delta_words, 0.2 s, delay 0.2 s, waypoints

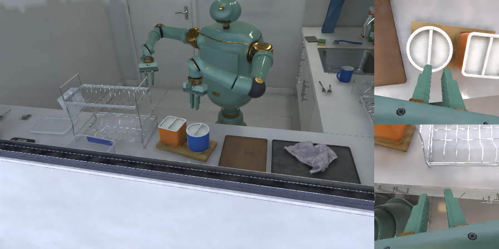R -285 778 1578, 1 81 -58, -100 0 -2, 24. L -15 730 1191, -7 99 -12, -83 1 56, 17. Base. Camera 994, -4 57 82, 100 7 0

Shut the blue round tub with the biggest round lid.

R right 1 tipaway 0 open 73 L right 13 away 50 tipaway 0 open 76 B500500500
